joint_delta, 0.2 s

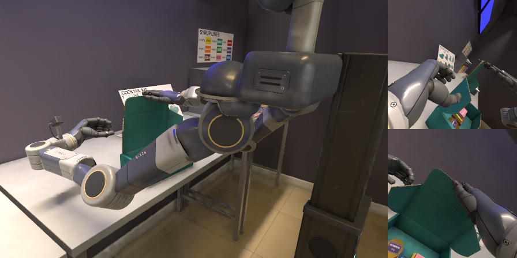R joints 11 48 -54 113 -7 -84 43, 544 -9 1120, 56 8 -82, 81 13 57, 30, tips 56 104 74, 27 144 96, 4 153 102, -18 145 97, -40 124 84. L joints 35 59 -44 36 -47 85 157, 604 174 1083, -33 -94 -12, -88 35 -32, 39, tips 15 -20 124, 21 -74 125, 4 -74 125, -12 -74 122, -27 -76 109. Torso joints 611. Base. Camera -174 609 1368, 62 -72 -31, -75 -66 4

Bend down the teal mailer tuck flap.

R503479485529486479506499t500500500i500499500m500500500r499501500l500496503 L499501500497500501499501t500500500i500500500m500500500r500499500l500500500 B500500500
